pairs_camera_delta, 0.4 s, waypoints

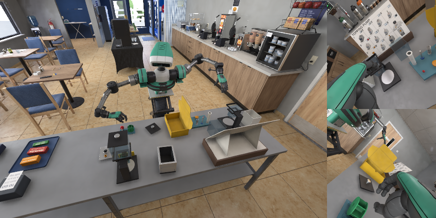R -349 102 1206, 52 68 51, 84 -52 -16, 19, tips 15 29 125, 24 62 126, 6 64 125, -10 40 66, -21 39 60. L 539 -198 1337, 0 79 61, -23 -60 77, 96, tips 15 26 115, 21 -118 116, 4 -119 117, -12 -120 113, -29 -116 93. Base. Camera 963, -1 -79 -61

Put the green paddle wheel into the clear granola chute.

R: position x=-1 y=+25 z=+18 rotation rx=-0.1 ry=-0.1 rz=+0.2 grip=-15 thumb thumb_x=+1 thumb_y=+14 thumb_z=-4 index index_x=-1 index_y=-8 index_z=-2 middle middle_x=+0 middle_y=-8 middle_z=-3 ring ring_x=+0 ring_y=+1 ring_z=-1 little little_x=+0 little_y=+0 little_z=-1 | L: position x=+0 y=+0 z=+0 thumb thumb_x=+0 thumb_y=+1 thumb_z=+0 ring ring_x=+0 ring_y=+1 ring_z=+0 little little_x=+0 little_y=+0 little_z=+0
